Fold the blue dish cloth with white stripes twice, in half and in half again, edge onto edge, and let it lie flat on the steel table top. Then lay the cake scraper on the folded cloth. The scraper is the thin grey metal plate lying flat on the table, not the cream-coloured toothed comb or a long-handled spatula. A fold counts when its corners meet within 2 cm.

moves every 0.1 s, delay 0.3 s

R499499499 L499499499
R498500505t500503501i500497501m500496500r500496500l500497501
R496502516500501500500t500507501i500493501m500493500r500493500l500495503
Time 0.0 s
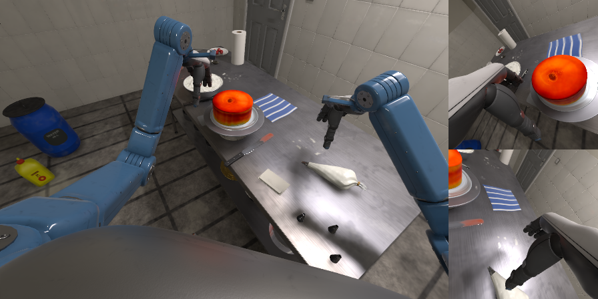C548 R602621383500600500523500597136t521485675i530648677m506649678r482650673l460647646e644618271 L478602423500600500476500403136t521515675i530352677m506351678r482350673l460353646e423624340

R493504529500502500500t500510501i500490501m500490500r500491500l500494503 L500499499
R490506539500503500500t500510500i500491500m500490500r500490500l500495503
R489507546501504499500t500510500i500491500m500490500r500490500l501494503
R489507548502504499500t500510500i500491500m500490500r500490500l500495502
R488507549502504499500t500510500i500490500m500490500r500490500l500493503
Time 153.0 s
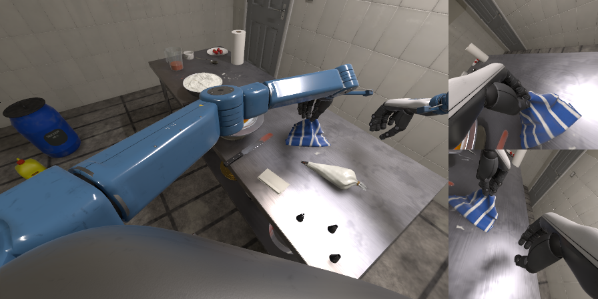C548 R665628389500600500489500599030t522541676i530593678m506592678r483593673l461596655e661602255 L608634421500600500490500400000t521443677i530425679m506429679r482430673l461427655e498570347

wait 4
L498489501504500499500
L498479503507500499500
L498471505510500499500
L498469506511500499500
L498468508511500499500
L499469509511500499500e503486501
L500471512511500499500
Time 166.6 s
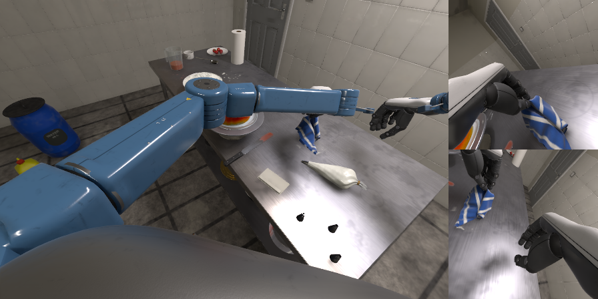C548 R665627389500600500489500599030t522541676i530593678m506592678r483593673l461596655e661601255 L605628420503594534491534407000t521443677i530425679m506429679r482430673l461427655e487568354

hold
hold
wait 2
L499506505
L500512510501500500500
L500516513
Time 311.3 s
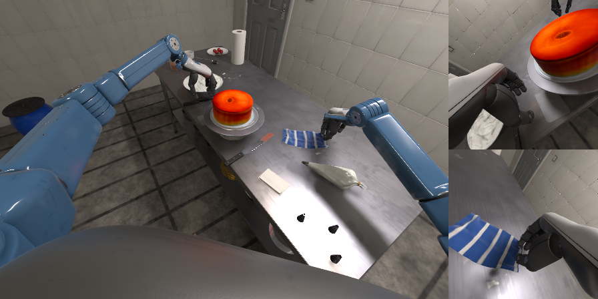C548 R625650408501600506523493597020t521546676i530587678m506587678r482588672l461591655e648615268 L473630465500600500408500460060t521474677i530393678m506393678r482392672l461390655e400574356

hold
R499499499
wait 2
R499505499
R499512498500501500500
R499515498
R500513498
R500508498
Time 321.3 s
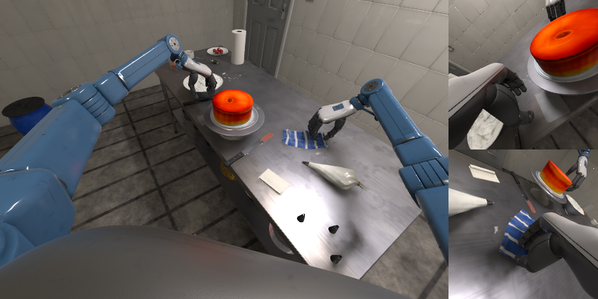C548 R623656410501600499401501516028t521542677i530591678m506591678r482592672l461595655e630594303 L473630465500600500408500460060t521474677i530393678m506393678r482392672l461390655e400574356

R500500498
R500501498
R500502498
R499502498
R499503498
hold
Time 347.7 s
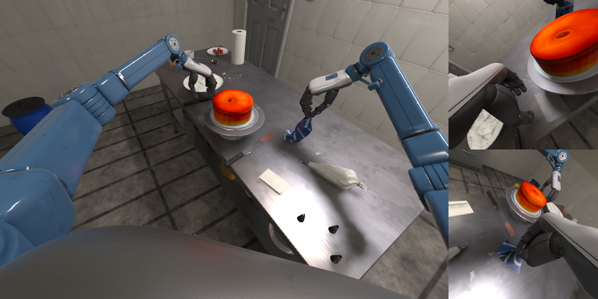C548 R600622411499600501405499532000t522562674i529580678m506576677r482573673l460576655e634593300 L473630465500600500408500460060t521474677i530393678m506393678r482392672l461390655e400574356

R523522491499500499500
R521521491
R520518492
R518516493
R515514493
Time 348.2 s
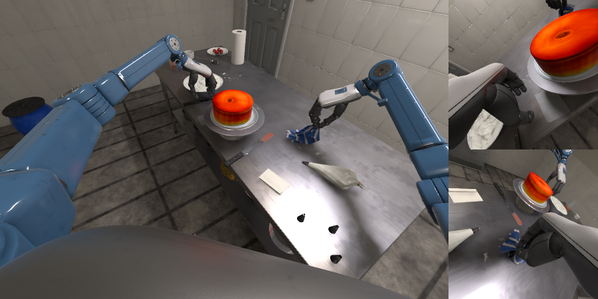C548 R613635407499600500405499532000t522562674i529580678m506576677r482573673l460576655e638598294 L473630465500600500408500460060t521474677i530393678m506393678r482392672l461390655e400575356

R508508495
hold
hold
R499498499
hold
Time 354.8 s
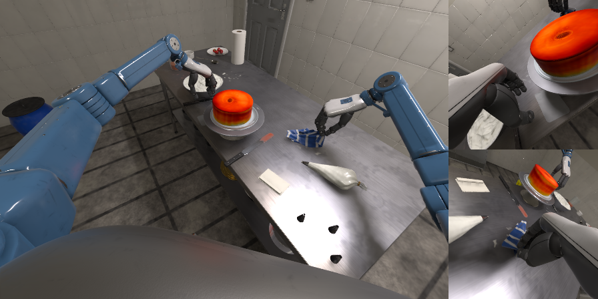C548 R622644404500600500405500532000t522562674i529580678m506576676r482573673l460576655e641600291 L473629465500600499408500460059t521474677i530393678m506393678r482392672l461390655e400574356

R512511494 L519450487500499500500t500499500i500501500m500501500r500505500l500503500
R511510495 L528458483500497500500t501487497i500507499m500503499r500505500l500504500
R511510495 L537470478500495500500t500499500i500502500m500503500r500501500l500503500
R510509496 L544484474500494500500t500499501i500503501r500502500l500503500
R508508496 L547493472500493500500t499503501i500499500m500499500
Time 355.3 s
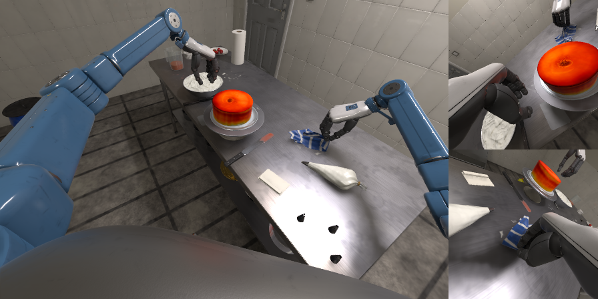C548 R629650401500600501405500532000t522562674i529580678m506576676r482573673l460576655e642602288 L480605461500600500409500459036t521461677i530404678m506404678r482405672l461401655e399564357

R504505497 L548498471499493500500t501485496i500508498m500503499e513500504
R501501498 L547498472500492499500t500499500i500502500m500501500e515497506
L547498472500492499500t500498500e517497506
L547499471500493499500t501492498i500504499m500502499
L548499471500493500500t500504501i500499500m500501500
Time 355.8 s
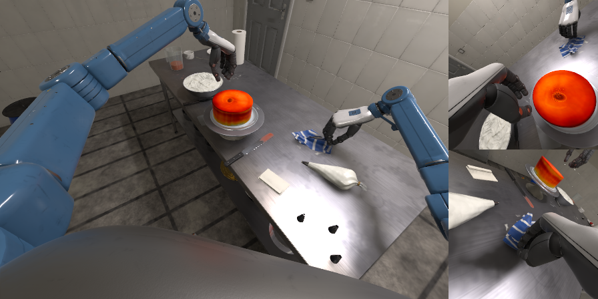C548 R634655400500600501405499532000t522562674i529580678m506576676r482573673l460576655e642602287 L502597449500600500414500448025t522455675i530409677m506407677r482408672l461405655e401561358

L547499472500492500500
L548499471500493499500
L547499471500493499500m500500501e531498507
L546499472501493500500e534495507
L546499472501492500500t500501500e539496507
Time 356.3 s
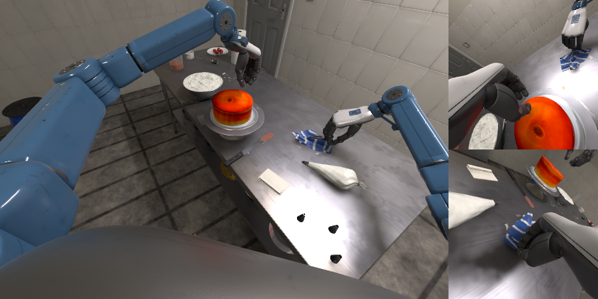C548 R634654400500600501405500532000t522562674i529580678m506576676r482573673l460576655e642602287 L528597434500600500423500436024t522455676i530410678m506409677r482408672l461405655e410559361

L546503473500492500500e539501505
L546506474500493500500e542503504
L541515478500494500500e538507502
L537523483501495500500e536509501
Re497497506 L530530488501496500500
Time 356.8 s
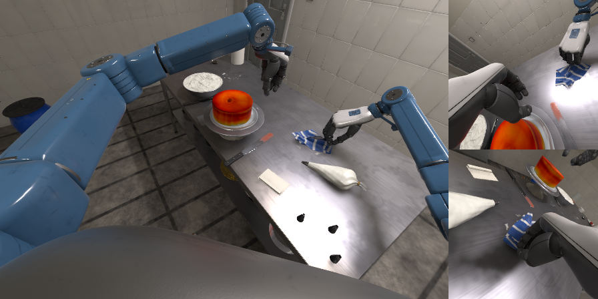C548 R634655400500600501405500532000t522562674i529580678m506576676r482573673l460576655e642602287 L553598420500600500433500426028t521458677i530409678m506409678r482408672l461405655e426558364

L526534492501497499500
L522536494500498499500
L521538493500498499500
L522537495501497499500
L521536495501497499500
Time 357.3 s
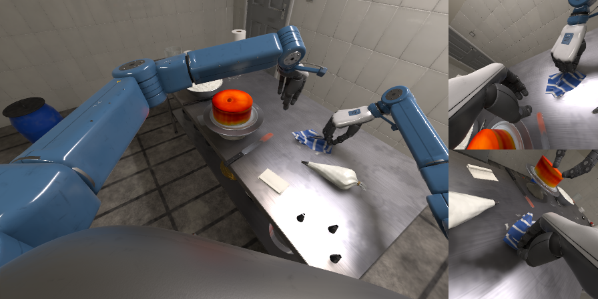C548 R633655400500600501405500532000t522562674i529580678m506576676r482573673l460576655e642602287 L572610412500600500440500420028t521458677i530409678m506409678r482408672l461405655e443562365

L517530495
L512521496501499500500
L506510497e511506497
Le505500499
L498498500
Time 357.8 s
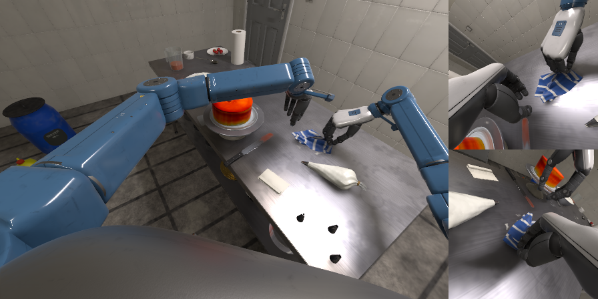C548 R633655400500600501405500532000t522562674i529580678m506576676r482573673l460576655e642602287 L583630409500600499444499417028t521458677i530409678m506409678r482408672l461405655e454573362

hold
hold
hold
L498499499
hold
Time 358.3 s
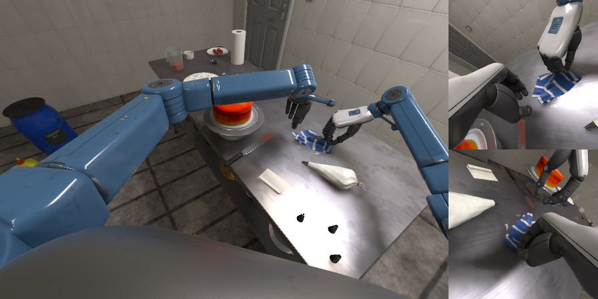C548 R633655400500600501405500532000t522562674i529580678m506576676r482573673l460576655e642602287 L585633409500600500444500417028t521458677i530409678m506409678r482408672l461405655e456573362

hold
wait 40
L503507499500498499500t500502500i500498500m500498500r500499500l500498500
L508515498500497499500t500505500i500494500m500495500r500495500l500495500
L512522497500496500500t500508500i500492500m500492500r500493500l500493500
L513522498500496500500t500506500
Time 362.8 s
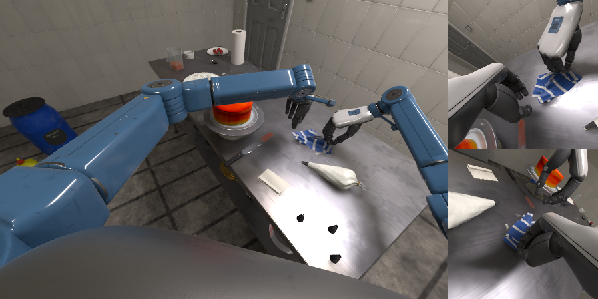C548 R633655400500600501405500532000t522562674i529580678m506576676r482573673l460576655e642602287 L585633409500600500444500417028t521458677i530409678m506409678r482408672l461405655e456573362

L512522498500497500500
L509521498501498499500
L506518497501498499500
L504518497e511508495
L503516498
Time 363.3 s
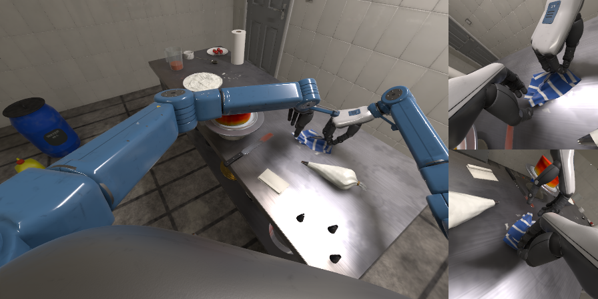C548 R633655400500600501405500532000t522562674i529580678m506576676r482573673l460576655e642602287 L591645409500600499449499414044t521466677i530401678m506400678r482401672l461398655e463579359

L502513499
L501507499
hold
hold
hold
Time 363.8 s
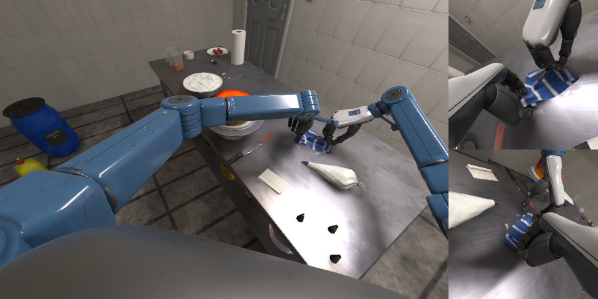C548 R633655400500600501405500532000t522562674i529580678m506576676r482573673l460576655e642602287 L594654408500600500451500413044t521466677i530401678m506400678r482401672l461398655e467583357

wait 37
Lt500499500m500501500l500501500
Lt500495500i500503500m500505500r500504500l500504500
Li500504500m500506500l500505500
Lt500495500i500504500m500506499r500504500l500505500
Lt500496500i500504500m500506499r500504500l500505500
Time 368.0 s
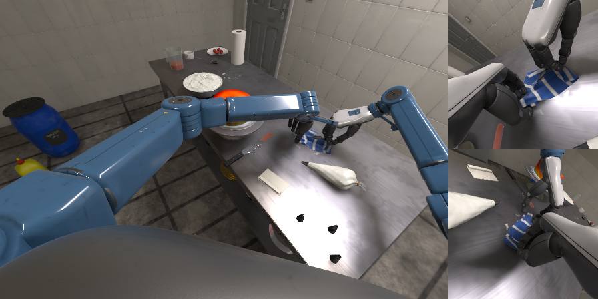C548 R633655400500600501405500532000t522562674i529580678m506576676r482573673l460576655e642602287 L594654408500600500451500413043t521466677i530401678m506401678r482401672l461398655e467584357

Lt500496500i500504500m500505500r500504500l500505500
Lt500496500i500504500m500504500r500504500l500505500
Lt500496500i500504500m500504500r500504500l500505500
Lt500496500i500504500m500505500r500504500l500505500
Lt500496500i500504500m500504500r500504500l501505500
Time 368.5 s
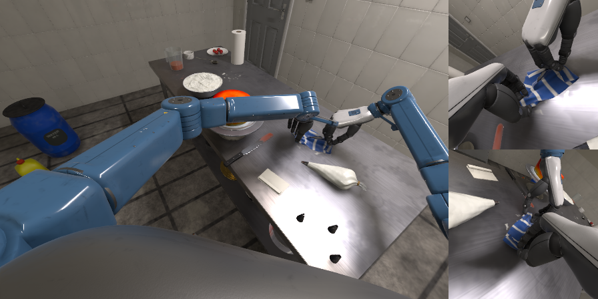C548 R633655400500600501405500532000t522562674i529580678m506576676r482573673l460576655e642602287 L594654408500600500451500413027t521458677i530408678m506411678r482408672l460407655e467584357

Lt500496500i500504500m500505500r500504500l501505500
Lt500496500i500504500m500505500r500504500l500505500
Lt500496500i500505500m500505500r500504500l500505500
Lt500496500i500505500m500505500r500504500l500505500
Lt500496500i500505500m500505500r500505500l500505500
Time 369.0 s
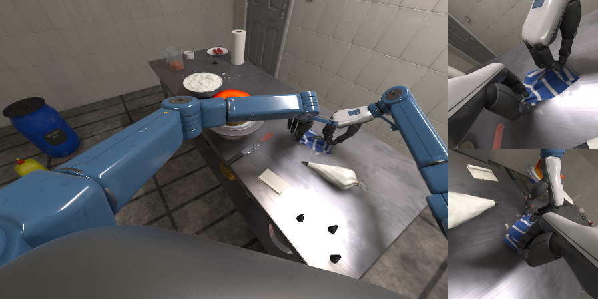C548 R633655400500600501405500532000t522562674i529580678m506576676r482573673l460576655e642602287 L594654408500600500451500413014t522452677i530414678m506418678r482415672l461415655e467584357

Lt500496500i500505500m500505500r500505500l500505500
Lt500495500i500505500m500505500r500505500l500505500
Lt499495500i500505500m500505500r500505500l500504500
Lt499495500i500506500r500505500
Lt500494499i500507499r500505500
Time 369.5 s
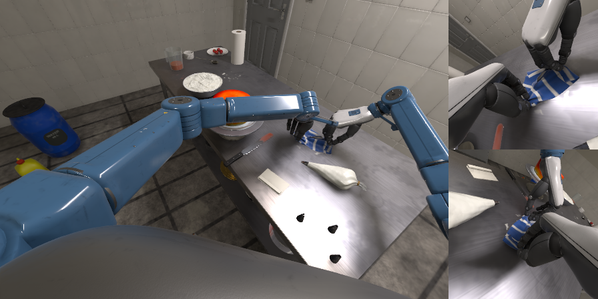C548 R633655400500600501405500532000t522562674i529580678m506576676r482573673l460576655e642602287 L594654408500600500451500413000t522445677i530422678m506426678r482422672l461424655e467584357

Lt500495499i500504499r500504500
Lt501485495i499509497m500505498
Lt502475491i498513495m501508496
Lt503471488i498516493m501509495
Lm501508496
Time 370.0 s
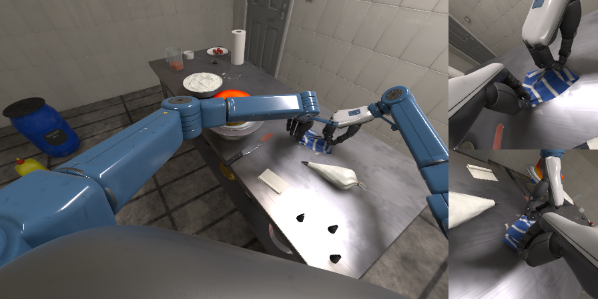C548 R633655400500600501405500532000t522562674i529580678m506576676r482573673l460576655e642602287 L594654408500600500451500413000t522444678i530425679m505429679r482430673l461427655e467584357

hold
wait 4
L495495496
L491491493
L489489492
L489489491
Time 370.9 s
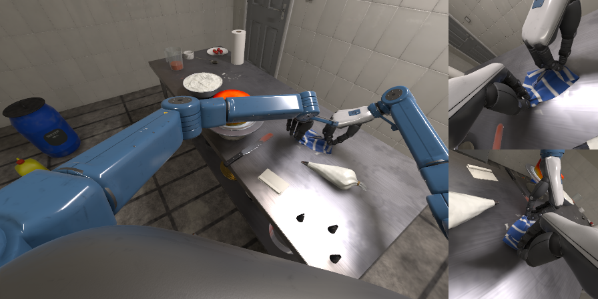C548 R633655400500600501405500532000t522562674i529580678m506576676r482573673l460576655e642602287 L594654408500600500451500413000t522443677i530425679m506430678r482430673l461427655e467584357

L490490492
L491491493500501501500
L493494496t502472489
hold
hold
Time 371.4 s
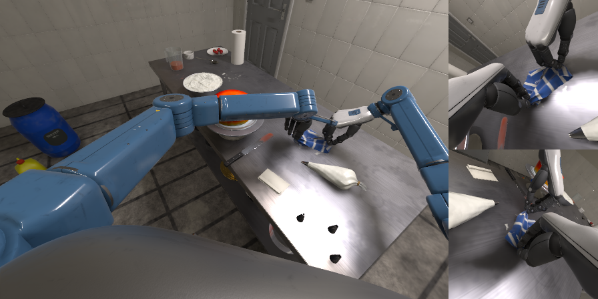C548 R633655400500600501405500532000t522562674i529580678m506576676r482573673l460576655e642602287 L590649404501600500451501413000t522443677i530425679m506430678r482430673l461427655e461583359

hold
hold
hold
hold
hold
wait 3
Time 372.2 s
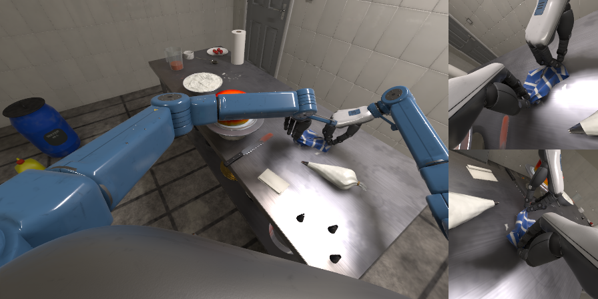C548 R633655400500600501405499532000t522562674i529580678m506576676r482573673l460576655e642602287 L589648403500600500450500413000t522442677i530425679m506430678r482430673l461427655e460582359

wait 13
R501499498 L499503498
R502499498t502511495i500489496m500499499r500503500l500502501 L500508497
R503500498t500497500i500499499m500507501r500510500l499510501 L500511496
R503499498t500484502i500509499m500513501r501510499l502509500 L499509496
R503499498t499480503i500511500m500513501r500511500l501512499 L499505497
R502499498i500510501m500508501r500510500l501509499 L499501498
R501499498t500494501l499507500 L499499499
R501499498i500501500
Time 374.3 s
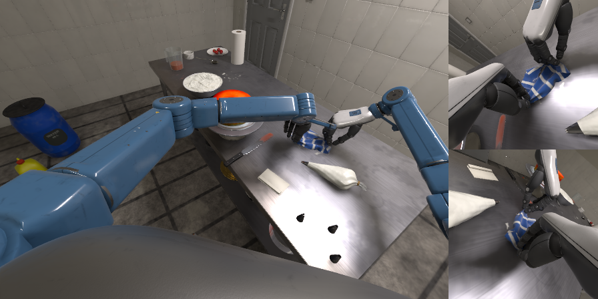C548 R634655400500600501405500532005t522556674i530582677m506583677r483582672l461585656e642602287 L589652402500600500450500413000t522442677i530425679m506430678r482430673l461427655e461585358

R502499498
R503499498
R507499494
R511498490
R515498487
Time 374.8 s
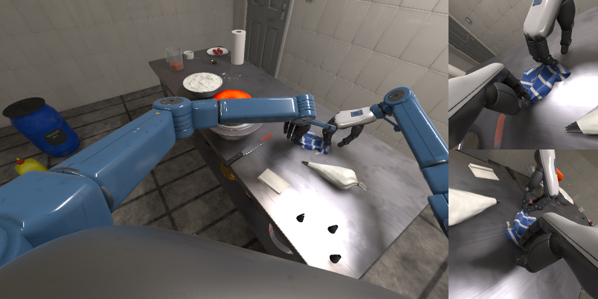C548 R636655399500600501405500532028t521542677i530591678m506591678r483592672l461594655e643602287 L589653402500600500450500413000t522442677i530425679m506430678r482430673l461427655e461585358

R515498487
R514499488
R514497489
R513491489
R510484490
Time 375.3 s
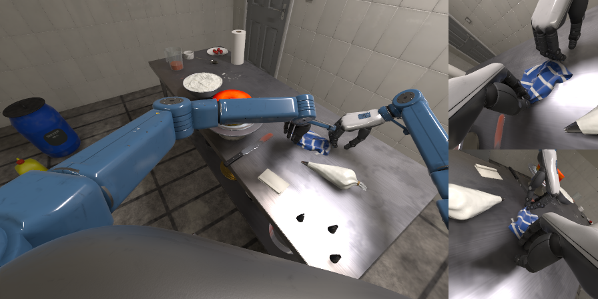C548 R642656395500600501405500532028t521542677i530591678m506591678r483592672l461594655e646602283 L589653402500600500450500413000t522442677i530425679m506430678r482430673l461427655e461585358

R504480493500503500500
R500480496500507500500
R496485498499509500500
R496491498499511500500
R495495498500511500500
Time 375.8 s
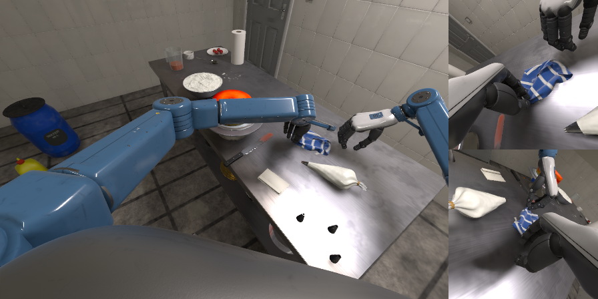C548 R648651390500600501406499534028t521542677i530591678m506591678r483592672l461594655e650601278 L589653402500600500450500413000t522442677i530425679m506430678r482430673l461427655e460585358

R495495499501512500500e505503490
R495495499501512500500
R496495499500512500500
R494496499500512501500
R494496499501512500500
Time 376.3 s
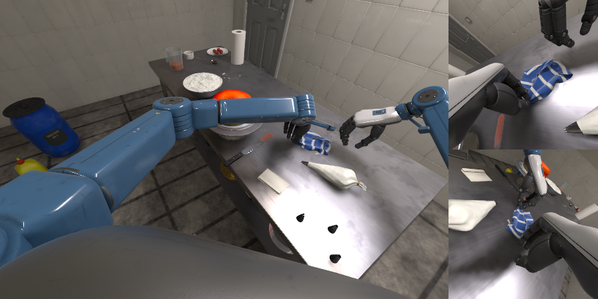C548 R647646390500600500414500551028t521542677i530591678m506591678r483592672l461594655e653602272 L589653402500600500450500413000t522442677i530425679m506430678r482430673l461427655e460585358

R495497499501512500500
R495496499501512500500
R494497499501513500500
R495497499501513500500
R495498499500512500500
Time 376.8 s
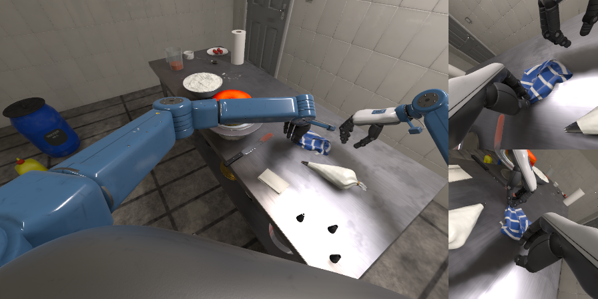C548 R645645390500600500428500569028t521542677i530591678m506591678r483592672l461594655e656604265 L589653402500600500450500413000t522442677i530425679m506430678r482430673l461427655e460585358

R494497500500512500500
R494497500500512500500
R494497500501512500500
R495497499501513500500
R495497499501513500500
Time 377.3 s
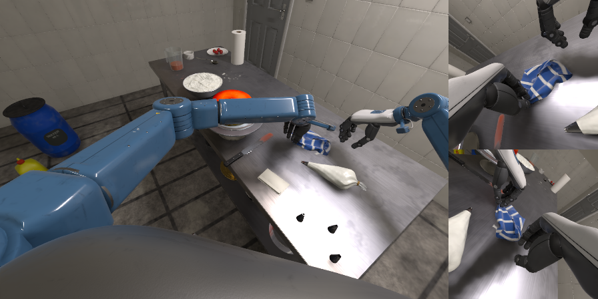C548 R643644390500600500446500584028t521542677i530591678m506591678r483592672l461594655e657606260 L589653402500600500450500413000t522442677i530425679m506430678r482430673l461427655e460585358

R495498499500512499500
R494498500500512499500
R494497500500512500500
R494497499500512500500
R495497499500511500500
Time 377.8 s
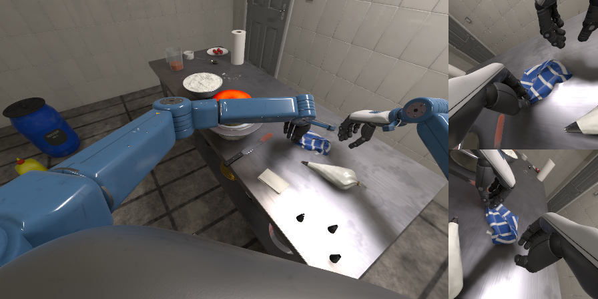C548 R640644390500600500467500595028t521542677i530591678m506591678r483592672l461594655e658608256 L589653402500600500450500413000t522442677i530425679m506430678r482430673l461427655e461585359

R496498499500509499500
R497498500
R497498500501501500500e500499503
Le504498500
R499498499500500500500
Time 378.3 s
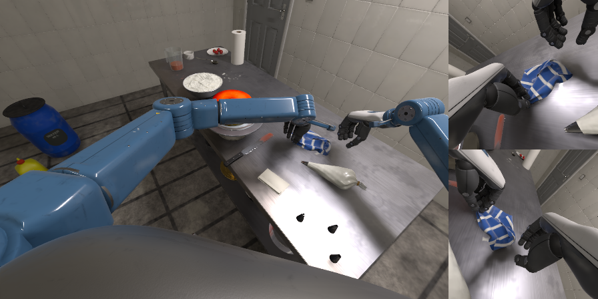C548 R639643390500600500488500599028t521542677i530591678m506591678r483592672l461594655e658609255 L589653402500600500450500413000t522442677i530425679m506430678r482430673l461427655e461585359

hold
hold
hold
hold
R497499499500496499500t500497500i500503500m500503500r500503500l500504500
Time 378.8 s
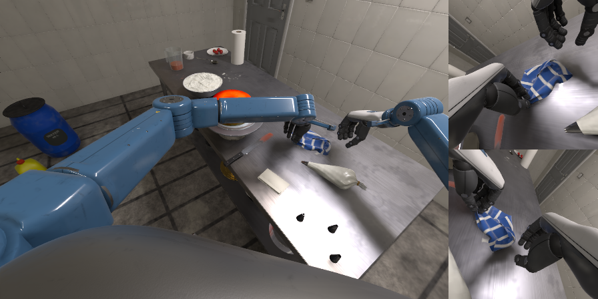C548 R638643391500600500489500599028t521542677i530591678m506591678r483592672l461594655e658608255 L589653402500600500450500413000t522442677i530425679m506430678r482430673l461427655e461584359

R495499499500491499500t500494500i500506500m500507500r500507500l500507500
R493499499501488499500t500493500i500507500m500507500r500507500l500507500
R493499499501487500500t500495500m500505500
R493499499500487500500
R493498499500487499500
R492498499501486499500
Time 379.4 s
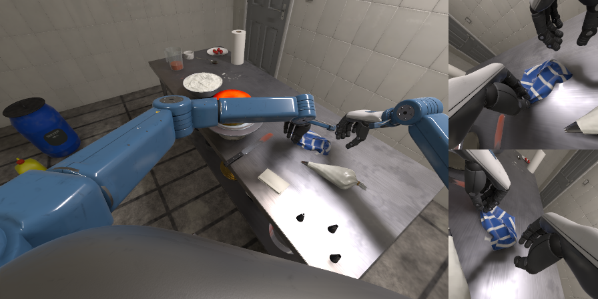C548 R637643391501600500478500598040t521536677i530597678m506597678r483598672l461601655e658608255 L589653402500600500450500413000t522442677i530425679m506430678r482430673l461427655e461584359

R493499499501486499500
R493500499500487500500
R493499499500487500500
R493499499500487499500
R492498499501487499500
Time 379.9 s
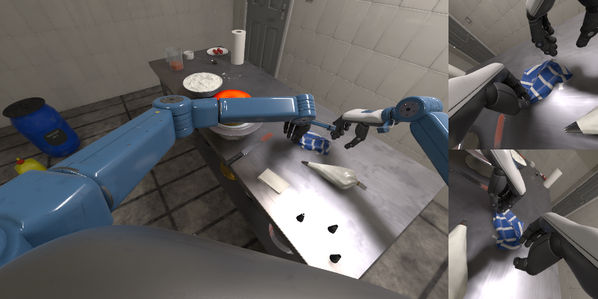C548 R633643391502600502454499589044t521534677i530599678m506599678r483599672l461602655e658607258 L589653402500600500450500413000t522442677i530425679m506430678r482430673l461427655e461584359

R492499500501487500500
R493499499500486500500
R493499499500486499500
R493499499500487499500
R493499499500488499500
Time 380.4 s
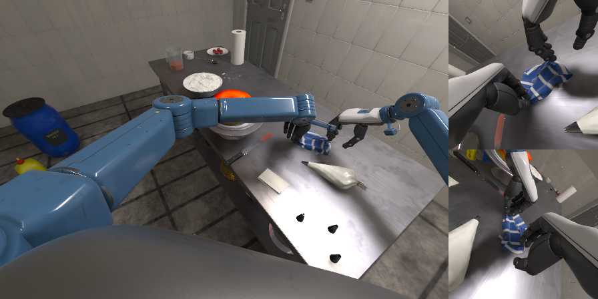C548 R630643391503600504434499575044t521534677i530599678m506599678r483599672l461602655e656607261 L589653402500600500450500413000t522442677i530425679m506430678r482430673l461427655e461584359

R493500499500488499500
R493501500500488499500
R493503499500489499500
R493506499500491500500
R494511498500493500500
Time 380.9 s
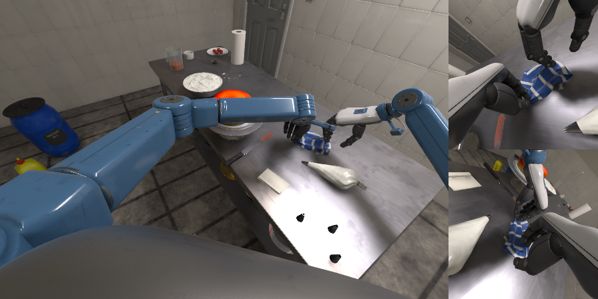C548 R627644391503600506418500557044t521534677i530599678m506599678r483599672l461602655e654606267 L589653402500600500450500413000t522442677i530425679m506430678r482430673l461427655e461584359

R495515499500496500500
R497518498
R500518497
R503514496
R510507495
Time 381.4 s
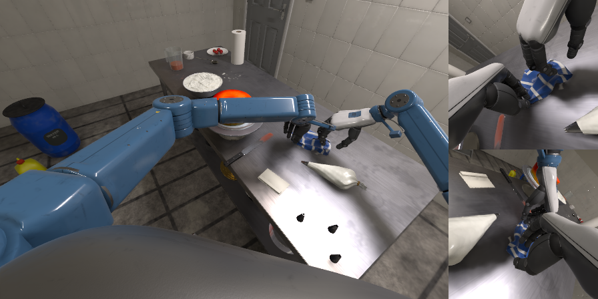C548 R624649391503600507410500544044t521534677i530599678m506599678r483599672l461602655e651607270 L589653402500600500450500413000t522442677i530425679m506430678r482430673l461427655e461584359

R516502493
R519499492
R519499491
R519498492
R518498492
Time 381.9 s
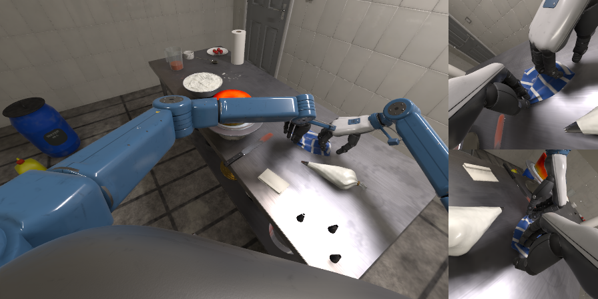C548 R628656389503600506410500544044t521534677i530599678m506599678r483599672l461602655e652609267 L589653402500600500450500413000t522442677i530425679m506430678r482430673l461427655e461584359

R518498493
R519499493
R519497492
R518494492
R512485494
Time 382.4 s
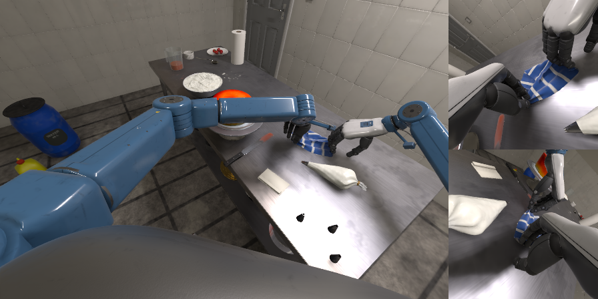C548 R639656385503600507410500544044t521534677i530599678m506599678r483599672l461602655e654608264 L589653402500600500450500413000t522442677i530425679m506430678r482430673l461427655e461584359

R506477497499502499500
R499477500499506500500e504490502
R496485501500510500500e503496498
R494492501500511500500e501501496
R494494501500511501500
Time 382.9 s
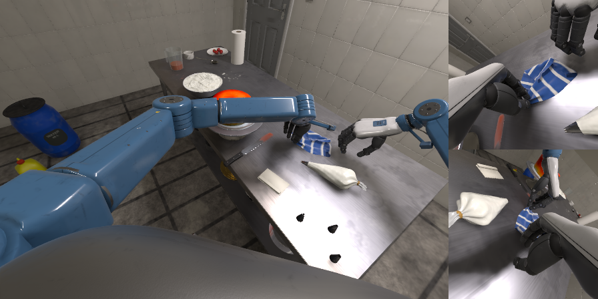C548 R647651382503600506411500545044t521534677i530599678m506599678r483599672l461602655e657605262 L589653402500600500450500413000t522442677i530425679m506430678r482430673l461427655e460584359

R494495501500511501500
R494495501500512501500
R494496501500512501500
R494497502500512500500
R493497501500512500500
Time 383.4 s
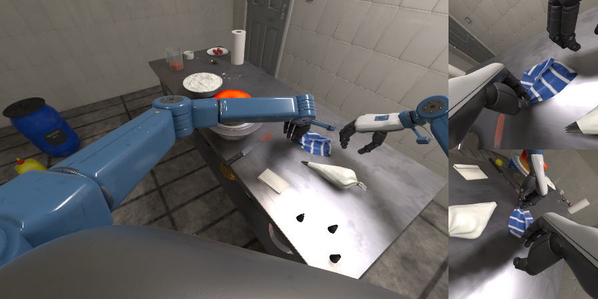C548 R645646383503600505421500561044t521534677i530599678m506599678r483599672l461602655e659604258 L589653402500600500450500413000t522442677i530425679m506430678r482430673l461427655e460584359

R493497501500512501500
R494497501501511501500
R493498501501511500500
R493497502500512500500
R493497502500512501500
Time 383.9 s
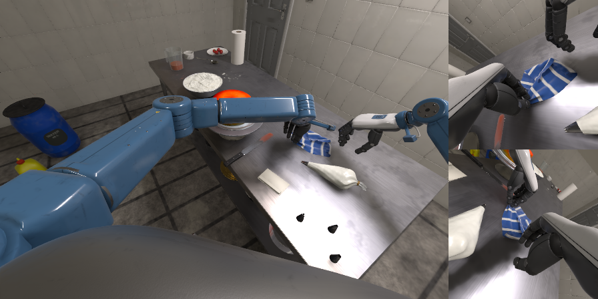C548 R642645384503600503437500577044t521534677i530599678m506599678r483599672l461602655e660605254 L589653402500600500450500413000t522442677i530425679m506430678r482430673l461427655e461584359

R493497502500512501500
R494498501500512500500
R493497501500512500500
R493497501500511500500
R493497502500511500500
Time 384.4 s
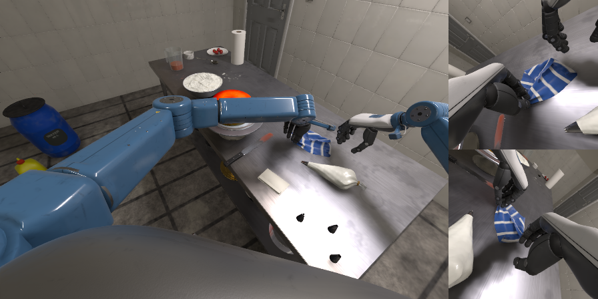C548 R639645386502600502455499589044t521534677i530599678m506599678r483599672l461602655e660606252 L589653402500600500450500413000t522442677i530425679m506430678r482430673l461427655e461584359

R494498502500512500500
R493498501500512501500
R494498501500511501500
R496497500500507500500
R498498500
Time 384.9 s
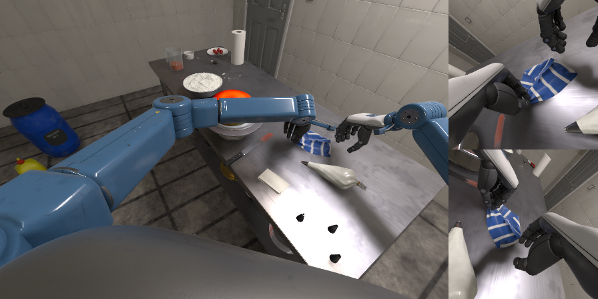C548 R636644387501600500476500597044t521534677i530599678m506599678r483599672l461602655e660608251 L589653402500600500450500413000t522442677i530425679m506430678r482430673l461427655e461584359

hold
R499499499
hold
R497498499500503500500
R496498500500506500500
